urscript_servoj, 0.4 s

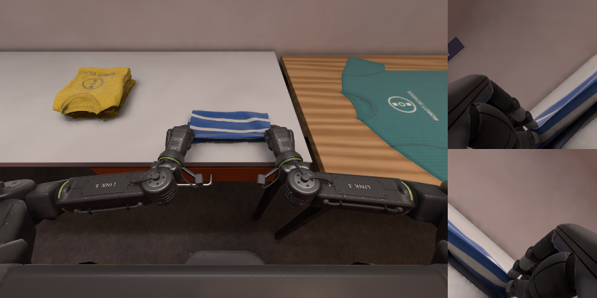R joints 49 57 -88 137 -34 -74 94, 474 -136 851, 73 8 -68, 68 8 73, 0, tips 14 33 104, 19 44 106, 4 44 106, -10 38 102, -24 40 92. L joints 46 51 -84 136 -33 -76 89, 476 103 851, 72 -10 -68, -68 9 -73, 0, tips 14 -32 105, 20 -43 106, 4 -42 105, -11 -38 102, -23 -40 92. Torso joints 610. Base. Head 0 54. Camera 125 0 1270, 58 0 -81, 0 -100 0
servoj([0.8623, 0.9995, -1.5333, 2.3971, -0.5888, -1.2993, 1.6381]) # right
rq_move(255) # right
set_thumb([0.014, 0.033, 0.104]) # right
set_index([0.019, 0.044, 0.106]) # right
set_middle([0.004, 0.044, 0.106]) # right
set_ring([-0.010, 0.038, 0.102]) # right
set_little([-0.024, 0.040, 0.092]) # right
servoj([0.7977, 0.8822, -1.4593, 2.3680, -0.5807, -1.3247, 1.5491]) # left
rq_move(255) # left
set_thumb([0.014, -0.032, 0.105]) # left
set_index([0.020, -0.043, 0.106]) # left
set_middle([0.004, -0.042, 0.105]) # left
set_ring([-0.011, -0.038, 0.102]) # left
set_little([-0.023, -0.040, 0.092]) # left
set_torso([0.610])
set_base([0.000, 0.000, 0.0000])
set_head([0.0017, 0.9498])

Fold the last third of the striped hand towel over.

servoj([0.8637, 1.0008, -1.5326, 2.3971, -0.5866, -1.2985, 1.6370]) # right
rq_move(163) # right
set_thumb([0.013, 0.017, 0.104]) # right
set_index([0.018, 0.062, 0.105]) # right
set_middle([0.004, 0.061, 0.105]) # right
set_ring([-0.011, 0.059, 0.103]) # right
set_little([-0.024, 0.063, 0.092]) # right
servoj([0.7990, 0.8831, -1.4586, 2.3680, -0.5786, -1.3240, 1.5480]) # left
rq_move(169) # left
set_thumb([0.013, -0.017, 0.104]) # left
set_index([0.018, -0.061, 0.106]) # left
set_middle([0.003, -0.060, 0.105]) # left
set_ring([-0.011, -0.061, 0.103]) # left
set_little([-0.024, -0.064, 0.092]) # left
